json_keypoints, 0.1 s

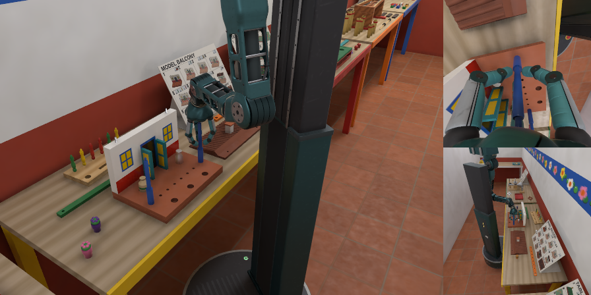R 104 -237 123, 0 1 -100, 10 100 1, 21, tips 0 -18 152, 16 9 152, -16 9 153. Base. Camera 424 821 774, -30 -79 -53, -94 35 0
{"arm": {"points": [103.5, -237.6, 242.5, 101.9, -256.9, 122.4, 105.8, -216.4, 122.7], "thumb": [0.0, -18.2, 152.0], "index": [16.4, 9.4, 152.4], "middle": [-16.2, 9.4, 152.6]}, "base": [0.0, 0.0, 0.000]}

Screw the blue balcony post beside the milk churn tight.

{"arm": {"points": [103.3, -237.4, 242.4, 102.1, -252.7, 122.3, 105.4, -220.0, 122.6], "thumb": [0.0, -14.3, 152.0], "index": [12.4, 7.4, 152.4], "middle": [-11.2, 6.4, 152.6]}}
